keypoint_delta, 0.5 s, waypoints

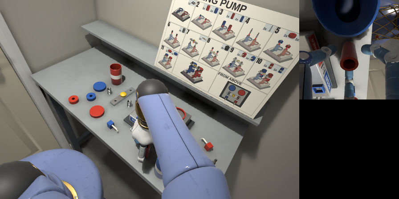R 29 533 279, 0 100 -1, -96 0 -28, 53, tips 0 -35 147, 30 17 146, -30 17 146. Base. Camera 589, 6 73 68, 100 -8 0

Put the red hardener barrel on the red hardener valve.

R500500500488499496512499503t500508500i494497500m505497500
